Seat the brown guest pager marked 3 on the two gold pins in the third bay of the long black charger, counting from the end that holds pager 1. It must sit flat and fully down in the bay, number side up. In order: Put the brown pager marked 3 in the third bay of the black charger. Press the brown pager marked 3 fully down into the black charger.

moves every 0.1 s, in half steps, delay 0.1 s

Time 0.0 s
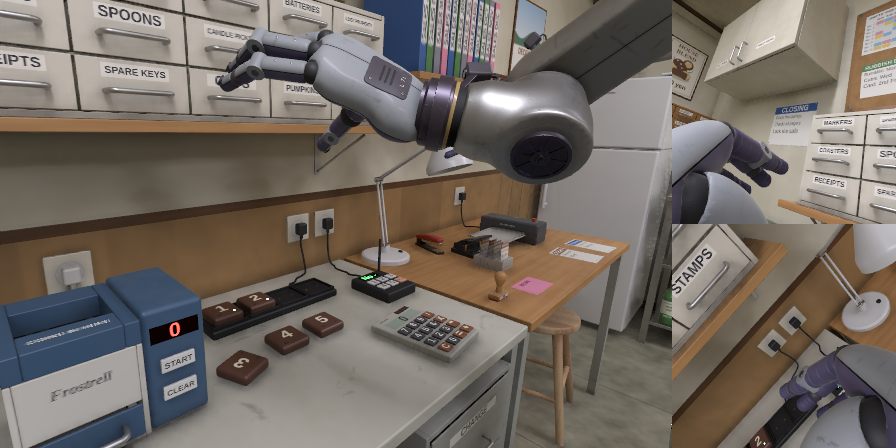C514 R559499449410535473489543590106t516488636i528615637m505616638r482616634 L487493361430529565565564541106t517512636i528385637m505384638r482384634

hold
Lm500501500
Lm500519500r501510502
Lm500542495r504541499
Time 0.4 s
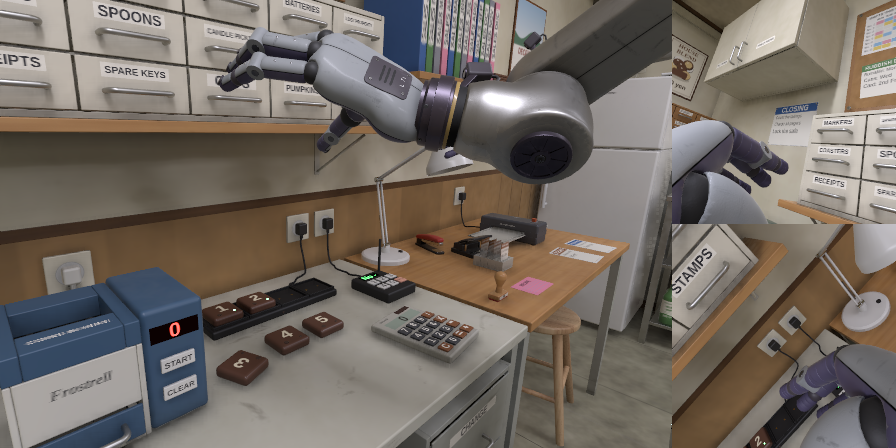C514 R559499449410535473489543590106t516488636i528615637m505616638r482616634 L487493361430529565565564541106t517512636i528385637m506386638r482384634

Lm500563476r506569479
Li500501500m500557461r505567459
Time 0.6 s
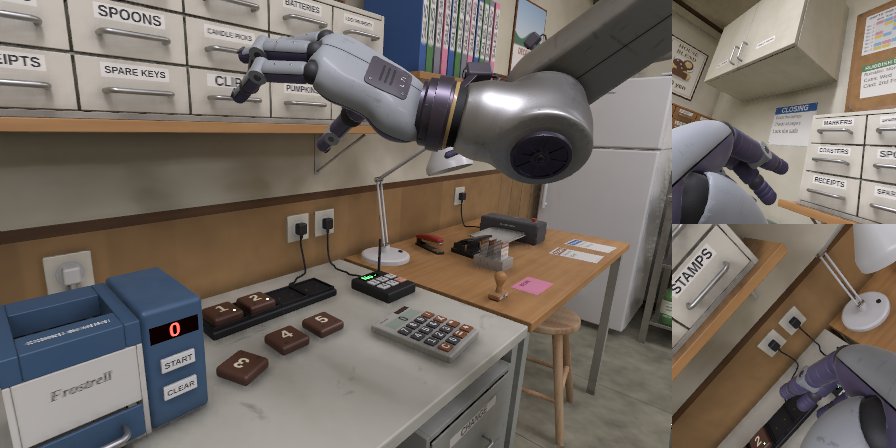C514 R559499449410535473490543590106t516488636i528615637m505616638r482616634 L487493361430529565565564541095t517512636i528385637m506417636r485413635

Lm500534468
hold
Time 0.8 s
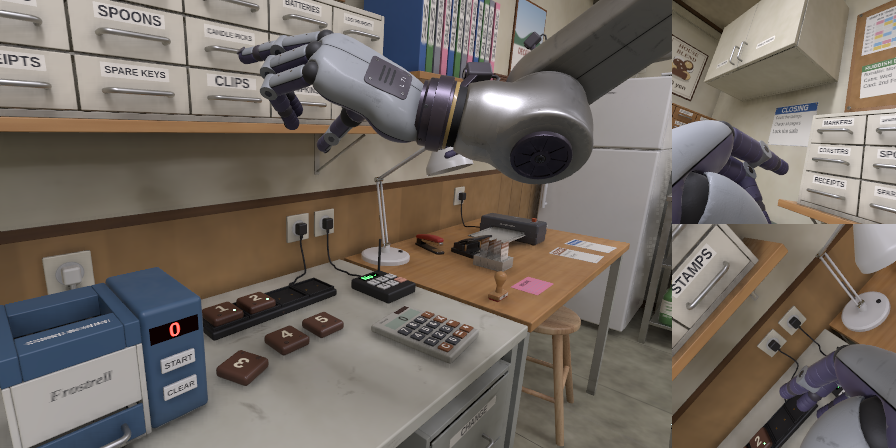C514 R559499449410535473490543590106t516488636i528615637m505616638r482616634 L487493361430529565565564541074t517512636i528386637m506457608r489461606

Lm500503495r500505490
Lr500503492
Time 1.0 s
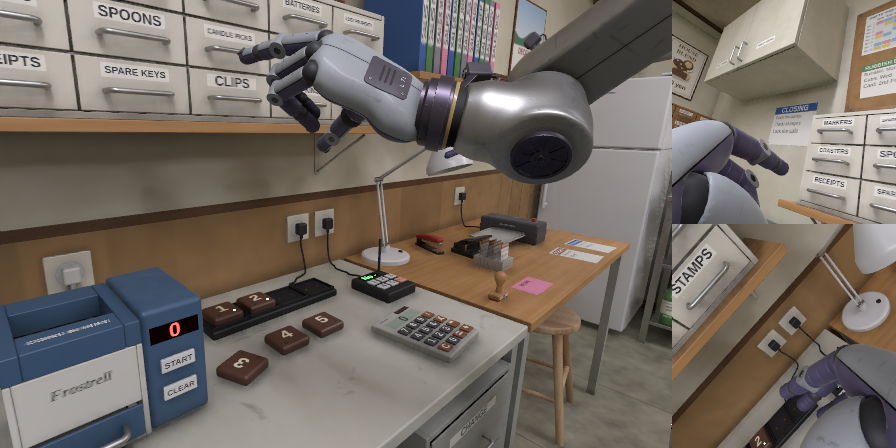C514 R559499449410535473490543590106t516488636i528615637m506616638r482616634 L487493361430529565565564541071t517512636i528386637m506463600r489467595

L497512508494498498500
L492530519483494496500t500499500i500501500r500500497
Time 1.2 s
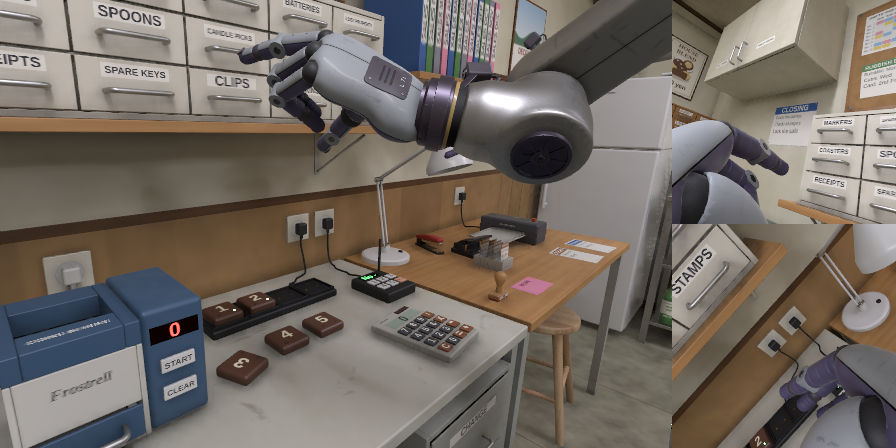C514 R559499449410535473490543590106t516488636i528615637m505616638r482616634 L487493361430530565565564541071t517512636i528386637m506463599r489469590

L488546531476492493500i500500501
L486554537471492489500t500497501i500501501
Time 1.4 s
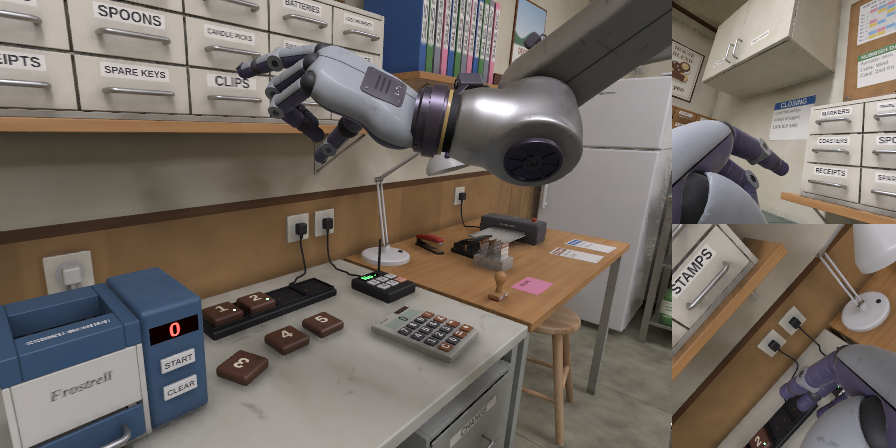C514 R559499449410535473490543590106t516488636i528615637m505616638r482616634 L486497363429536560565566538070t517512636i528387637m505463599r489469588

L484560540467492488500t500501500i500500501
L484564543465492487500t500499500i500501500
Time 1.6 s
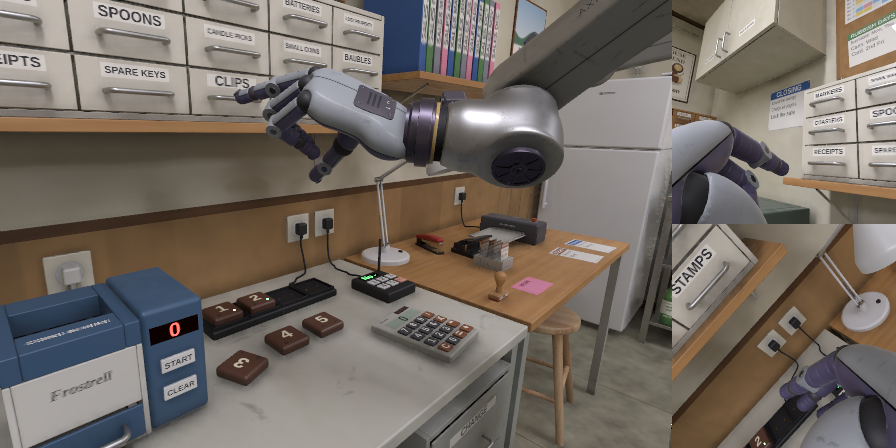C514 R559499449410535473490543590106t516488636i528615637m505616638r482616634 L484504367429545554567567532069t517511636i528387638m505464599r489469588

L484564543465490487500t500501500i500499500
L485562541467492488500t500499500i500501500
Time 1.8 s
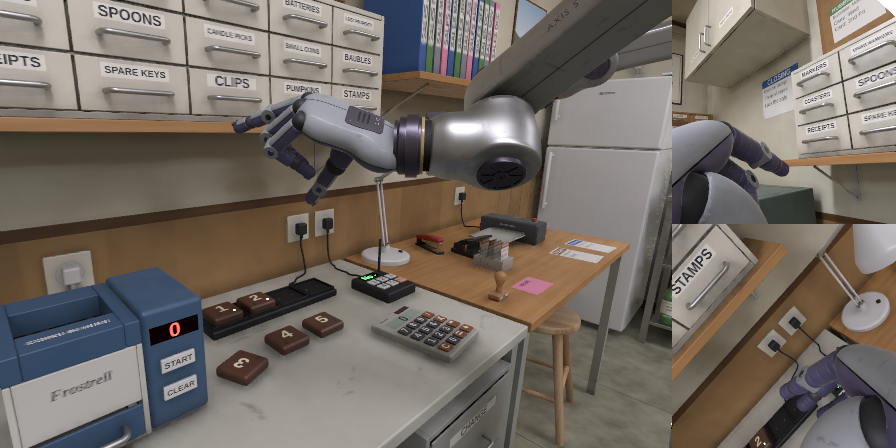C514 R559499449410535473490543590106t516488636i528615637m505616638r482616634 L482511371430555545569567526069t517510636i528387638m505464599r489469588

L485564541466492486500t500501500i500499500
L484564543466492486500t500499500i500501500
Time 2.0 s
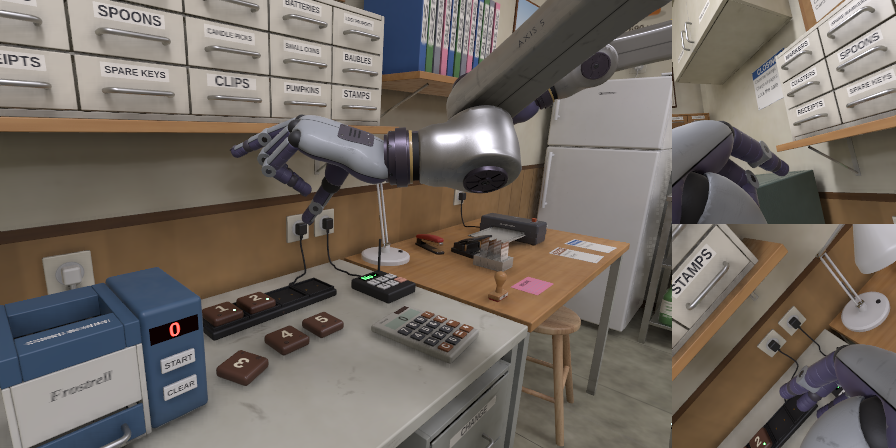C514 R559499449410535473490543590106t516488636i528615637m505616638r482616634 L480519375431564535572567520069t517511636i528387638m506464599r489469588

L484564543466492486500t500501500
L483566542466494486500t500499500
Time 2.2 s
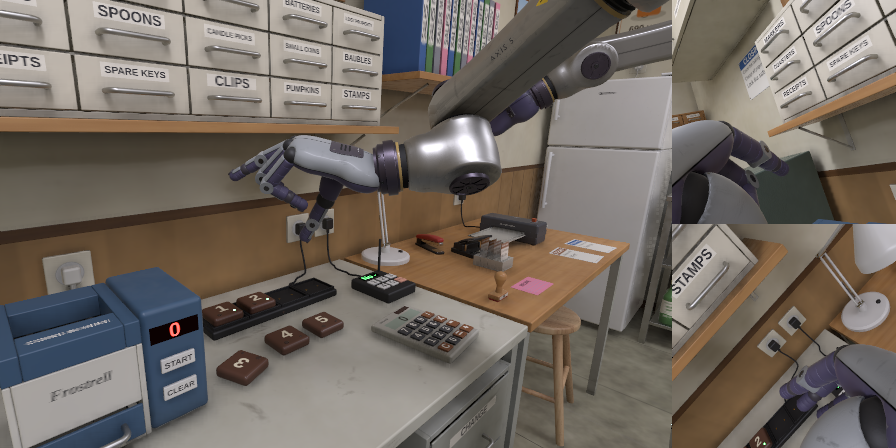C514 R559499449410535473490543590106t516488636i528615637m506616638r482616634 L479526380434571525575565514069t517510636i528387638m505464599r489469588

L484566543466494486500t500500501
L484564543466492486500t500498501
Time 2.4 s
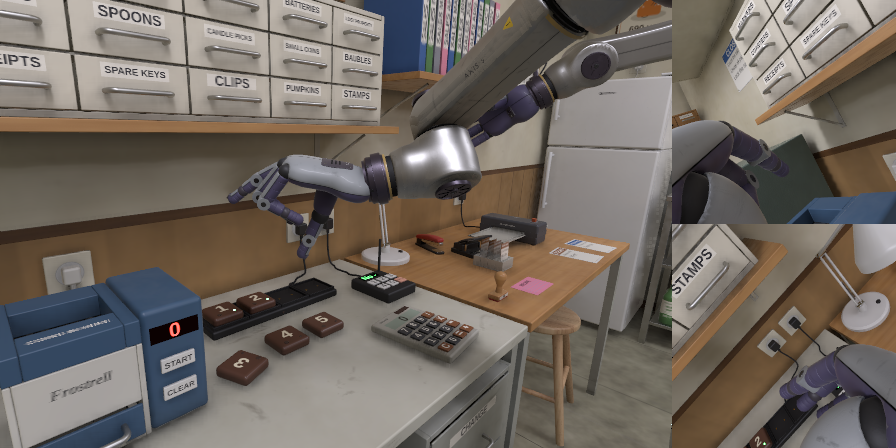C514 R559499449410535473490543590106t516488636i528615637m506616638r482616634 L477533384438577514578562508068t517510636i528388638m506464599r489469588

L484564543466492486500t499500500
L483566542466494486500t500499500
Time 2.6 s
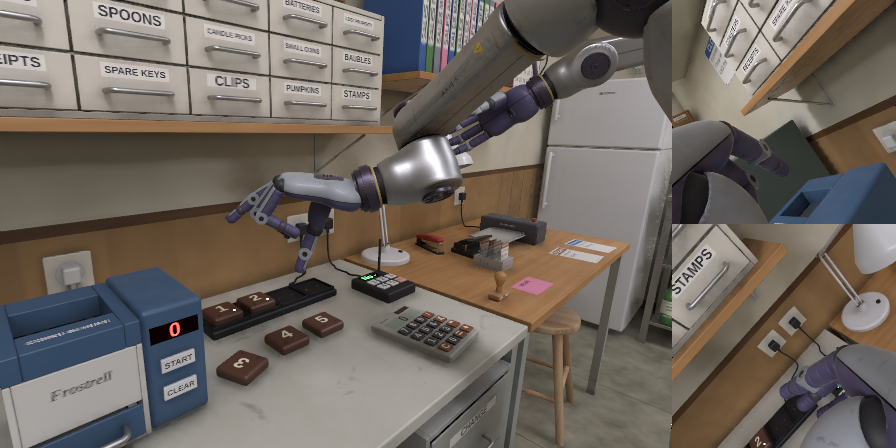C514 R559499449410535473490543590106t516488636i528615637m505616638r482616634 L475540388442582502582558503068t517510636i528388638m506464599r489469588

L483566542467494484500
L481566543467494484500i500501500
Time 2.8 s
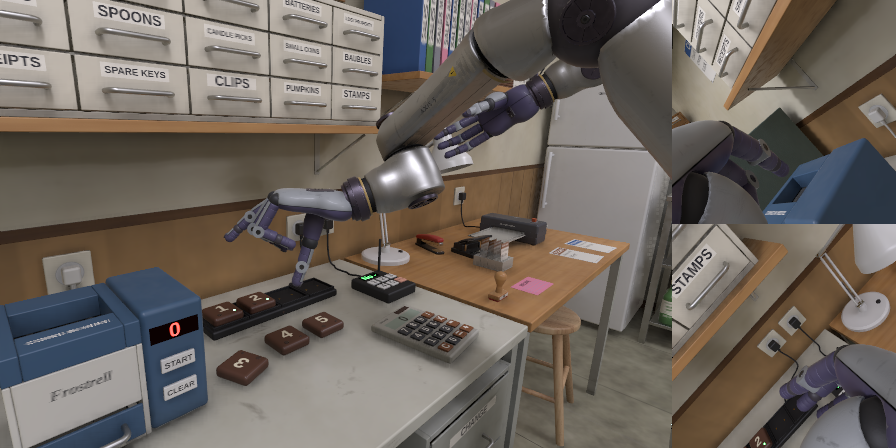C514 R559499449410535473490543590106t516488636i528615637m505616638r482616634 L473548392447584490585553498067t516509636i528388638m506464599r489469588

L481566543467496484500
L483568544466496483500
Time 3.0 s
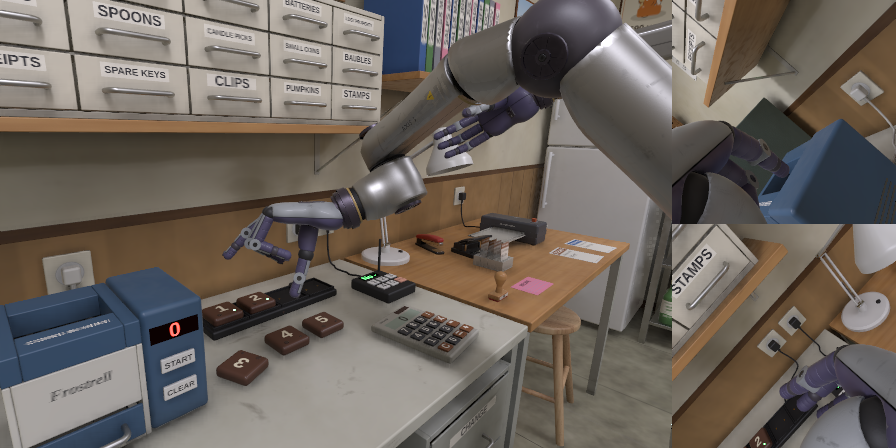C514 R559499449410535473490543590106t516488636i528615637m506616638r482616634 L471555397453586479588547493067t517509636i528389638m505464599r489469588

L483568542464496484500i500499500
L481570543466498486500
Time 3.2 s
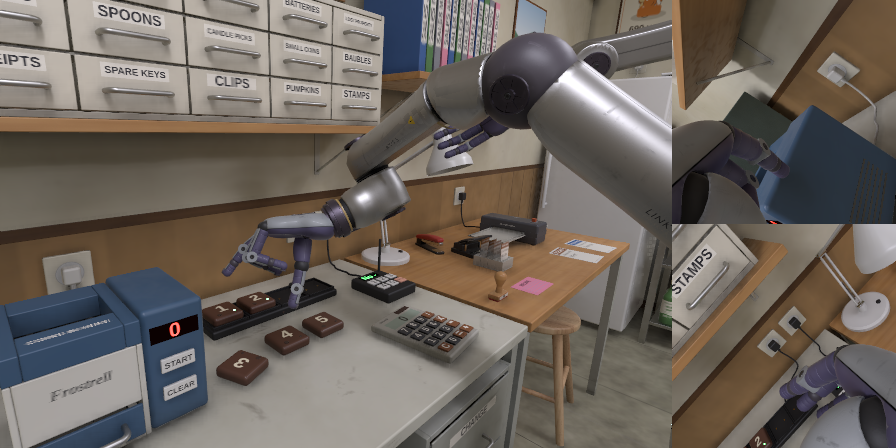C514 R559499449410535473490543590106t516488636i528615637m505616638r482616634 L470562401459585467591539489067t517509636i528389638m506464599r489469588

L483572544467500484500
L484570543469502485500
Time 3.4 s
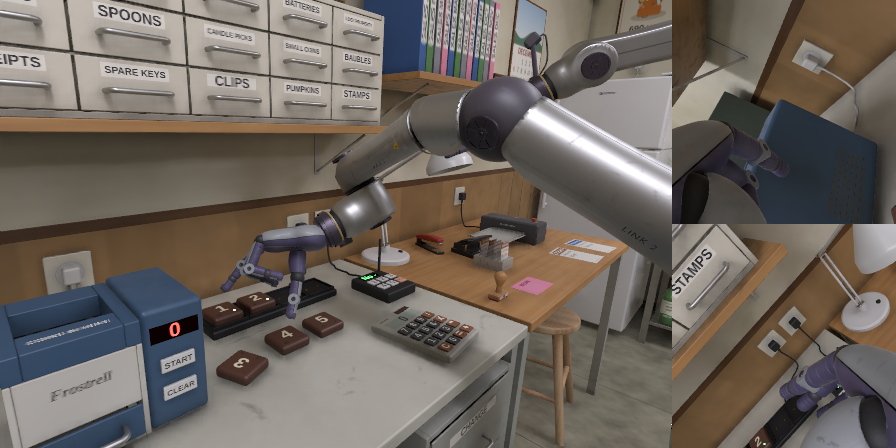C514 R559499449410535473490543590106t516488636i528615637m505616638r482616634 L468570405465582456594532485067t517509636i528388638m506464599r489469588

L484568540470504486500
L483566537472506487500
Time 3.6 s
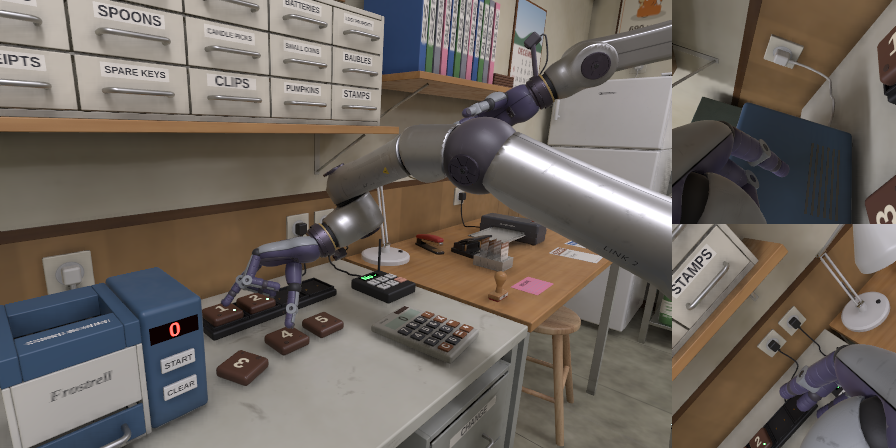C514 R559499449410535473490543590106t516488636i528615637m506616638r482616634 L466577409469579446595525481067t517509636i528388638m505464599r489469588

L484560536475510490500
L488552531480510490500
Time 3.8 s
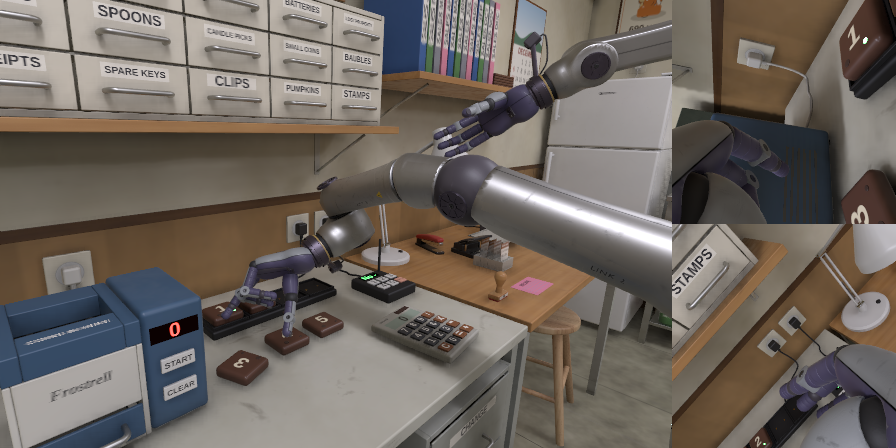C514 R559499449410535473490543590106t516488636i528615637m506616638r482616634 L464584413472574439596517477067t517509636i528388638m506464599r489469588

L491542523485510494500
L494534518488510496500
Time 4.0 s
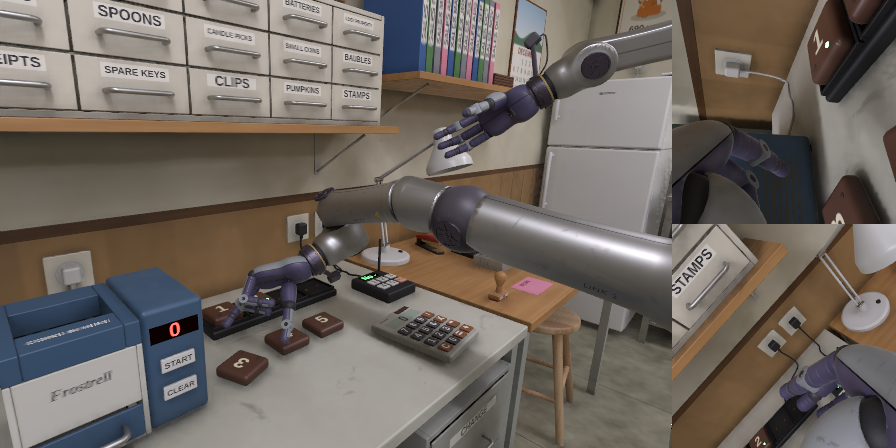C514 R559499449410535473490543590106t516488636i528615637m505616638r482616634 L463589416472571435595512473067t517509636i528388638m506464599r489469588

L496520512493506500500
hold
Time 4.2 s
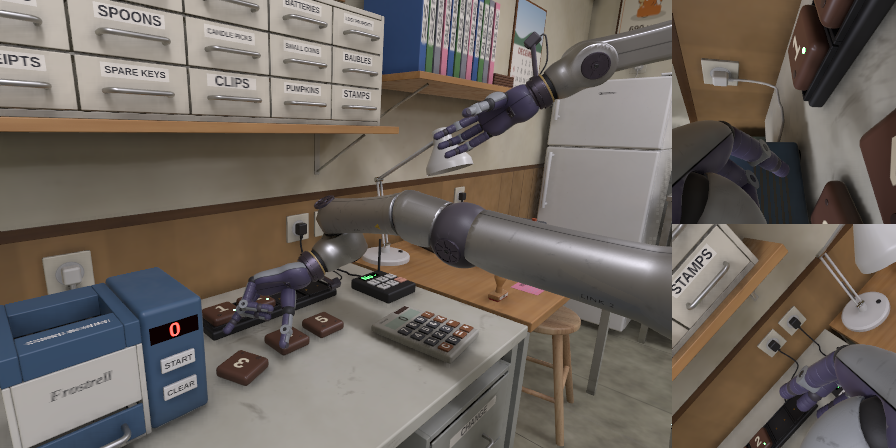C514 R559499449410535473490543590106t516488636i528615637m506616638r482616634 L463592418471568433595510469067t517509636i528388638m505464599r489469588

L499500502
L499500502500502500500
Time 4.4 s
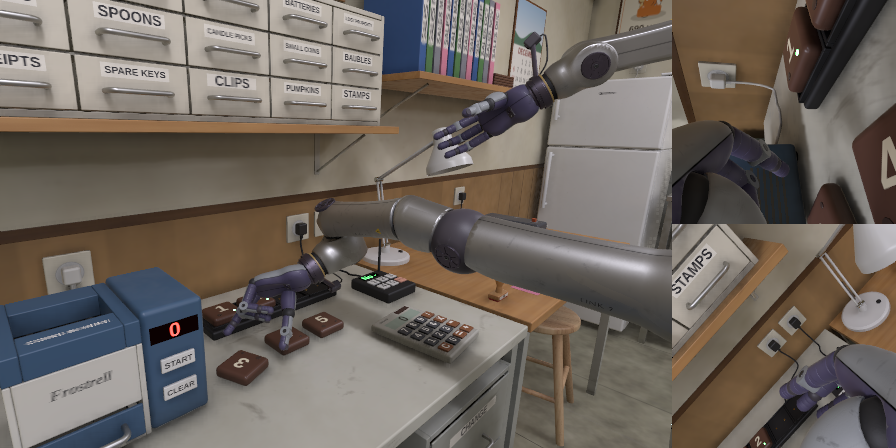C514 R559499449410535473490543590106t516488636i528615637m505616638r482616634 L463593418470568433594510469067t517509636i528388638m505464599r489469588

hold
hold
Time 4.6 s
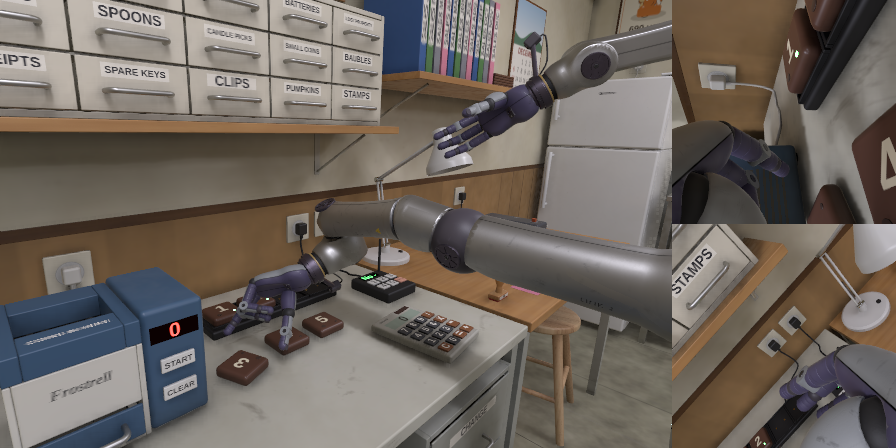C514 R559499449410535473490543590106t516488636i528615637m506616638r482616634 L463593418470568433594510468067t517509636i528388638m505464599r489469588

L495506497
L490518490499500502500
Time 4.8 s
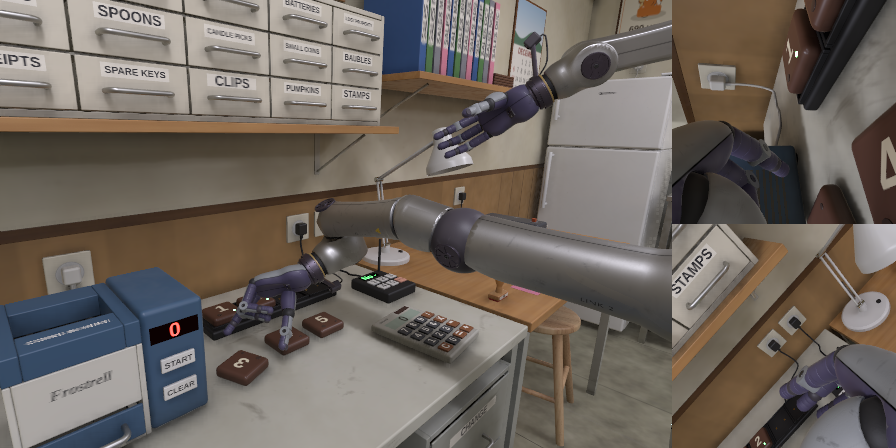C514 R559499449410535473490543590106t516488636i528615637m505616638r482616634 L462593418470568433594510468067t517509636i528388638m505464599r489469588

L488532489497500500500
L492540494497500500500
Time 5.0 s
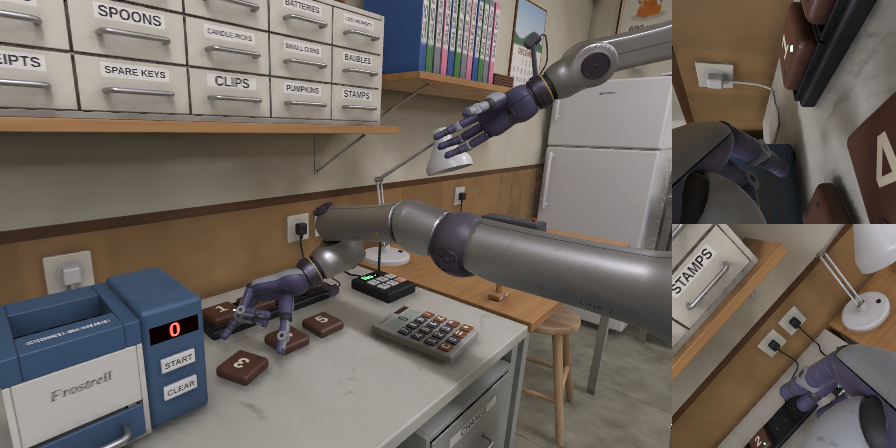C514 R559499449410535473490543590106t516488636i528615637m506616638r482616634 L461595417470567433594510468067t517509636i528388638m505464599r489469588

L495538497
L500530497
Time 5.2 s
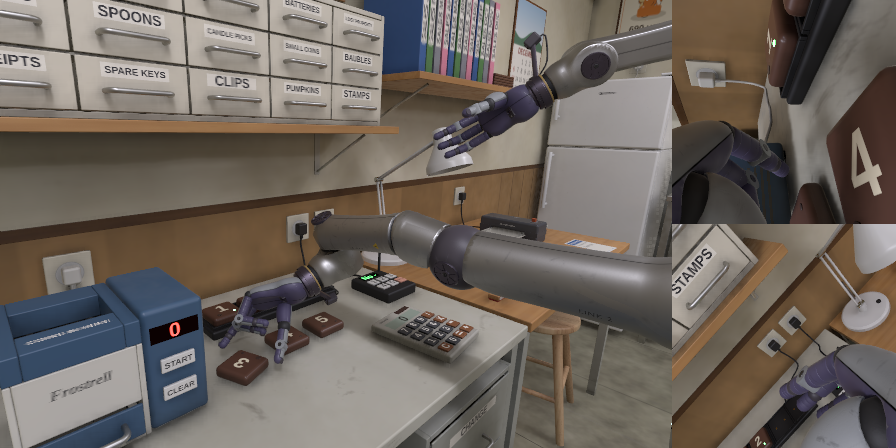C514 R559499449410535473490543590106t516488636i528615637m506616638r482616634 L460600416470567432594510468067t517509636i528388638m505464599r489469588

L500518500
L500508500
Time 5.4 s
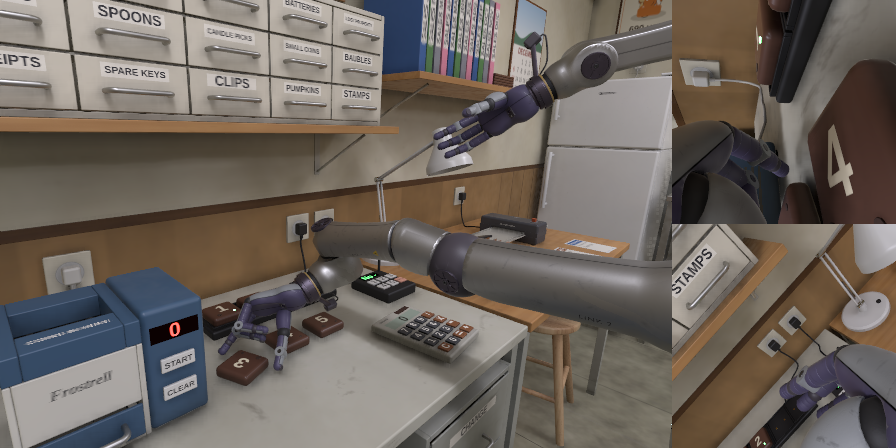C514 R559499449410535473490543590106t516488636i528615637m506616638r482616634 L460603416470567432594510468067t517509636i528388638m506464599r489469588

hold
Lt500499500i500501500
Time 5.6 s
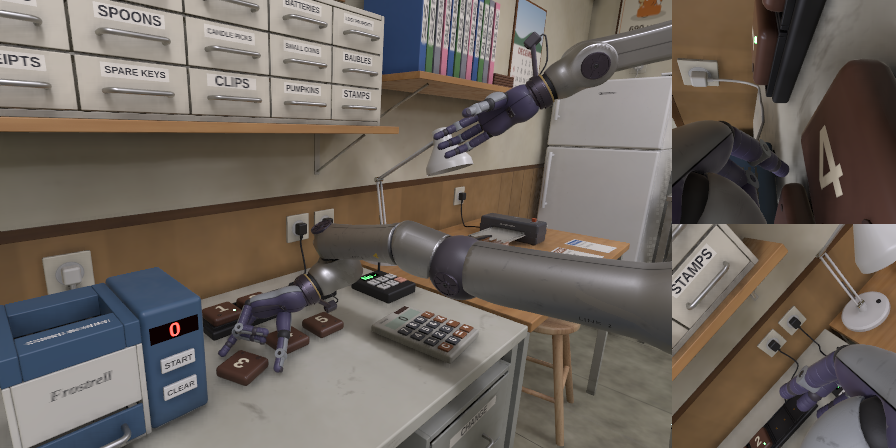C514 R559499449410535473490543590106t516488636i528615637m505616638r482616634 L460603416470567432594510468067t517509636i528388638m506464599r489469588

Lt500492500i499508500
Lt500486500i499513500
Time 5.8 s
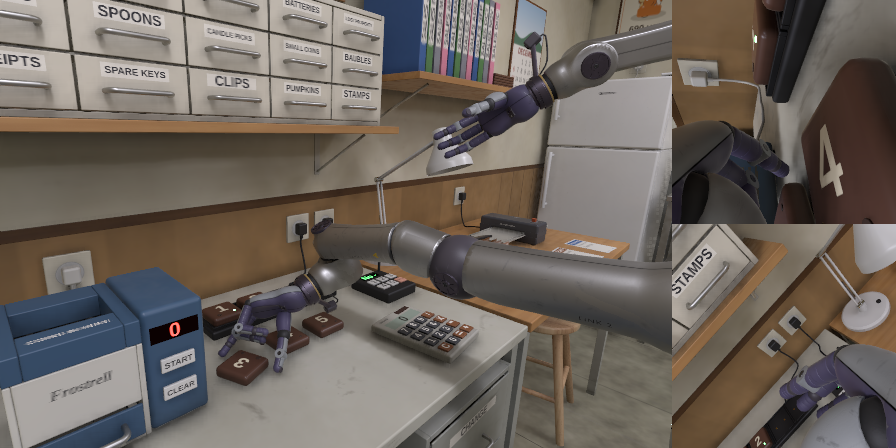C514 R559499449410535473490543590106t516488636i528615637m506616638r482616634 L460603416470567432594510468066t517508636i528389638m506464599r489469588

Lt500487500i499512500
Lt500487500i499512500
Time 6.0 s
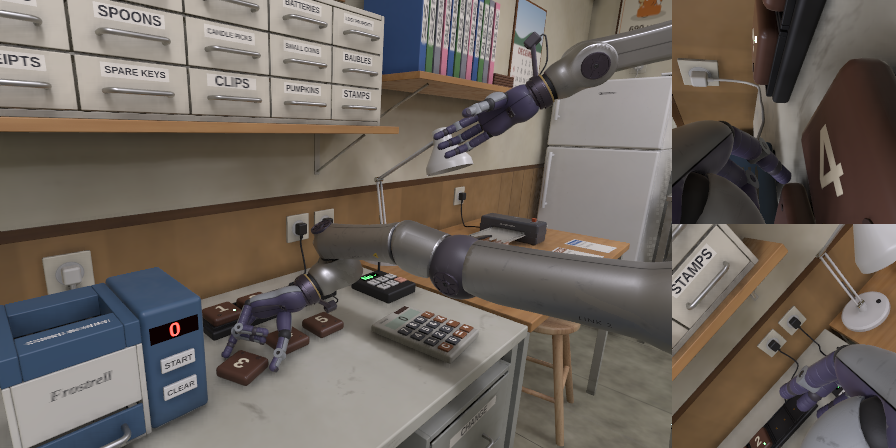C514 R559499449410535473490543590106t516488636i528615637m505616638r482616634 L460603416470567432594510468051t517498637i527398638m505464599r489469588

Lt500486500i499513500
Lt500486500i499512500
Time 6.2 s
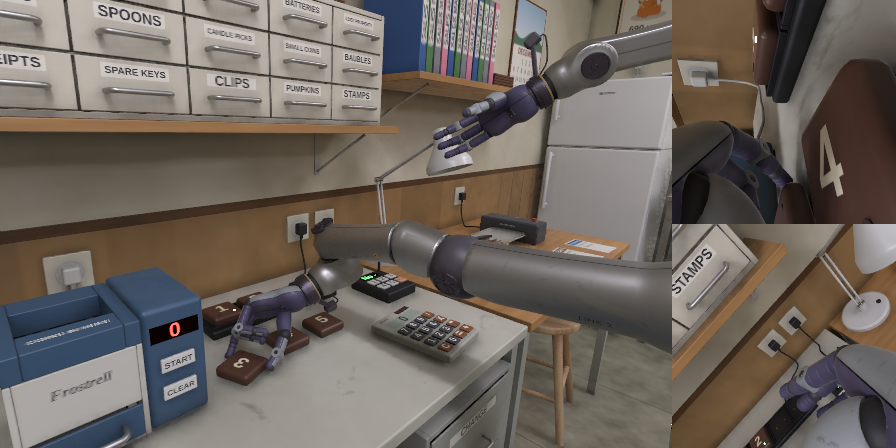C514 R559499449410535473490543590106t516488636i528615637m505616638r482616634 L460603416470567432594510468041t517491637i526405638m506464599r489469588

Lt500494500i500506500m500500499
Lt501484499i499517499m500502495r500501496
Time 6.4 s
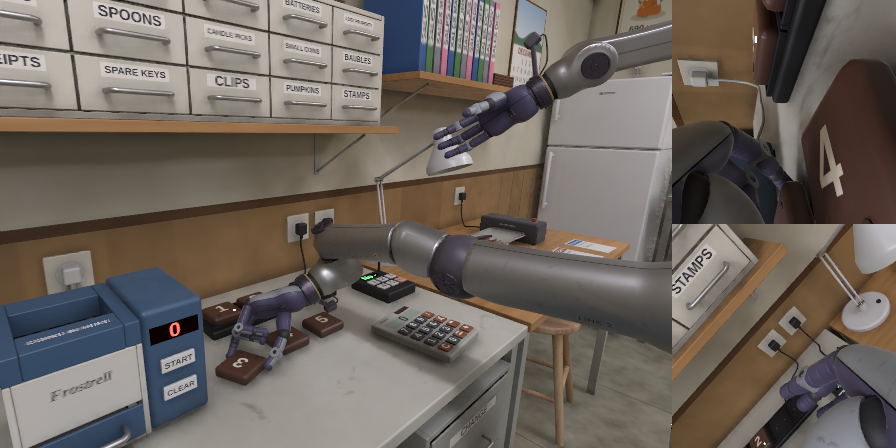C514 R559499449410535473490543590106t516488636i528615637m506616638r482616634 L460603416470567432594510468038t516489637i526406638m506464599r489469588

Lt502473496i498528496r500502495
Lt502470496i497531495m500502495r500501495
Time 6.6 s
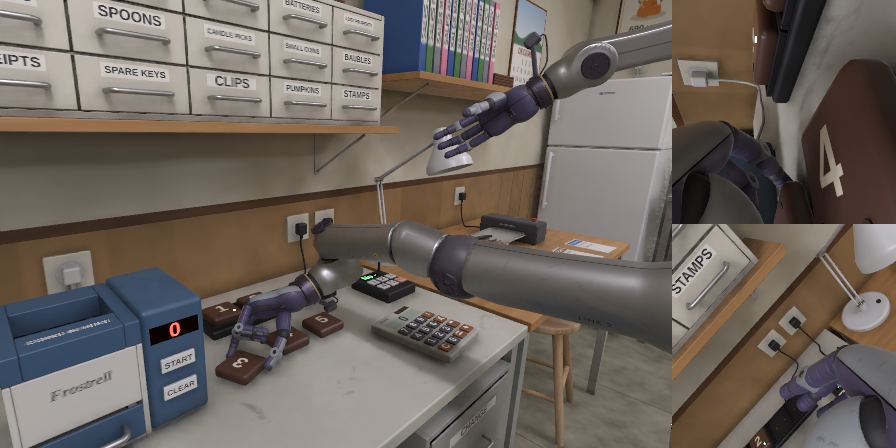C514 R559499449410535473490543590106t516488636i528615637m506616638r482616634 L460603416470567432594510468037t516489637i526407638m505465596r489470586

Lt503469495i497531494m500502495r500501495
Lt504470495m500502495r500501495
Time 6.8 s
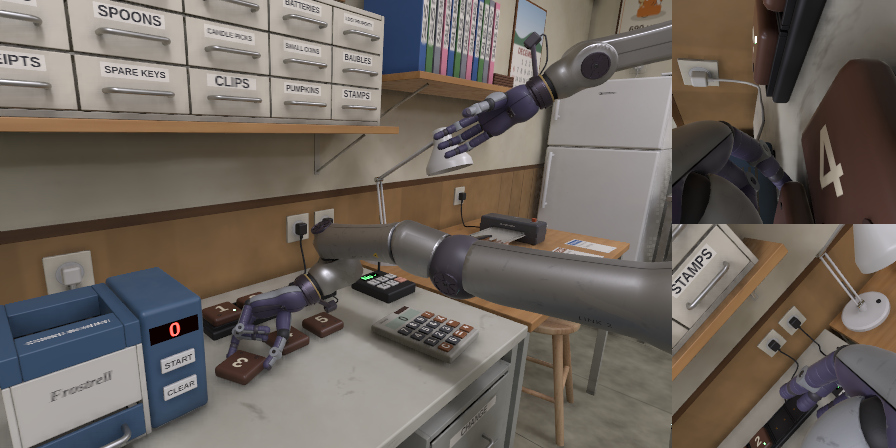C514 R559499449410535473490543590106t516488636i528615637m505616638r482616634 L460603416470567432594510468036t515489637i526407638m505466593r489471583

Lm500502495r500501495
Lt505469495m500501495r500501495
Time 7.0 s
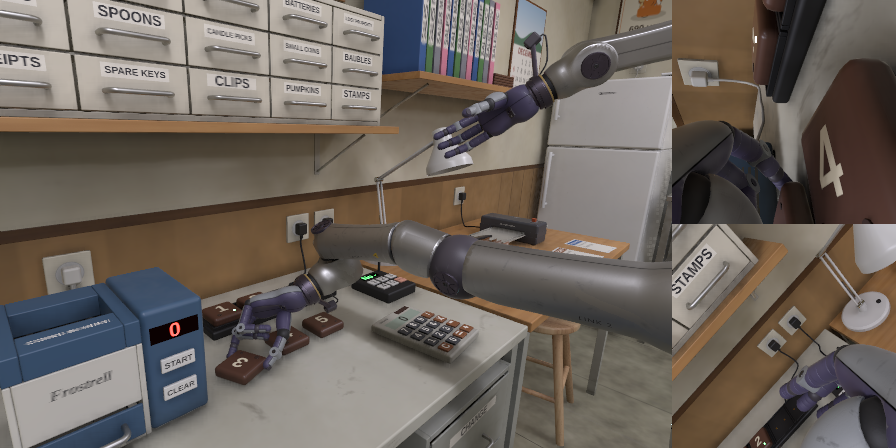C514 R559499449410535473490543590106t516488636i528615637m505616638r482616634 L460603416470567432594510468035t514489637i526407638m506467589r489471579

Lm500501495r500501495
L500488503m500501495r500500495
